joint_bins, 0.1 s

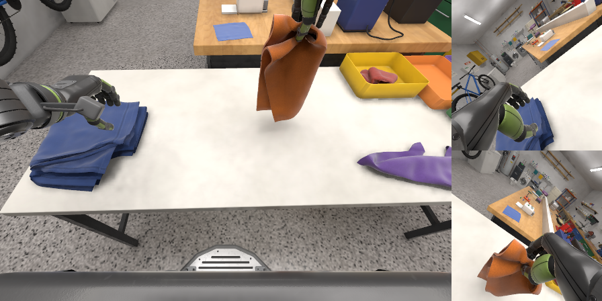R joints 140 38 -120 104 85 -62 67, 535 -154 317, 17 0 -99, 99 0 17, 7, tips 13 38 123, 20 59 125, 4 60 125, -13 56 122, -28 56 109. L joints 73 80 -59 144 51 -76 66, 415 264 196, 29 -1 -96, -96 0 -29, 46, tips 15 -17 124, 21 -77 126, 4 -77 125, -13 -78 121, -27 -79 110. Torso joints 350. Base. Head 0 55. Camera 94 1 508, 57 0 -82, 0 -100 0

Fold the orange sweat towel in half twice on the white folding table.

131 131 128 138 124 126 136 0 128 128 128 128 128 128 128 128 128 128 128 128 128 128 128 128 128 128 128 128 128 128 122 128 128 128 128 128 128 128 128 128 128 128 128 128 128 128 128 128 128 128 128 128
